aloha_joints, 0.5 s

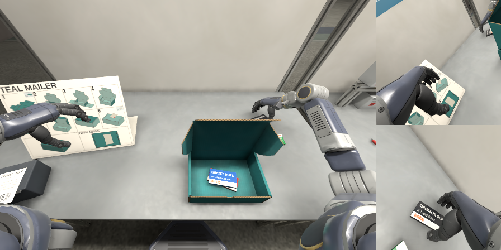R joints 56 65 -59 67 69 -71 -25, 605 -370 903, 0 0 -100, 92 40 0, 78, tips 15 0 124, 21 94 125, 4 93 125, -13 94 121, -27 95 107. L joints 95 58 -39 122 95 -91 -10, 362 328 1087, 31 -15 -94, -85 40 -34, 68, tips 15 -5 124, 21 -88 125, 4 -89 125, -12 -89 122, -27 -89 109. Torso joints 540. Base. Head 0 49. Camera 112 0 1399, 66 0 -75, 0 -100 0
[1.650, 1.018, -0.685, 2.129, 1.665, -1.591, -0.173, 0.71, 0.015, -0.005, 0.124, 0.021, -0.088, 0.125, 0.004, -0.089, 0.125, -0.012, -0.089, 0.122, -0.027, -0.089, 0.109, 0.969, 1.126, -1.028, 1.163, 1.196, -1.236, -0.445, 0.81, 0.015, 0.000, 0.124, 0.021, 0.094, 0.125, 0.004, 0.093, 0.125, -0.013, 0.094, 0.121, -0.027, 0.095, 0.107, 0.540, 0.000, 0.000, 0.000, 0.001, 0.850]

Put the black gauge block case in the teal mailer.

[1.651, 1.018, -0.684, 2.130, 1.666, -1.592, -0.173, 0.71, 0.015, -0.004, 0.124, 0.021, -0.088, 0.125, 0.004, -0.089, 0.125, -0.012, -0.089, 0.122, -0.028, -0.091, 0.109, 0.958, 1.091, -1.030, 1.115, 1.193, -1.201, -0.510, 0.71, 0.015, 0.004, 0.124, 0.021, 0.090, 0.125, 0.004, 0.090, 0.125, -0.012, 0.089, 0.121, -0.027, 0.091, 0.108, 0.540, 0.000, 0.000, 0.000, -0.001, 0.850]
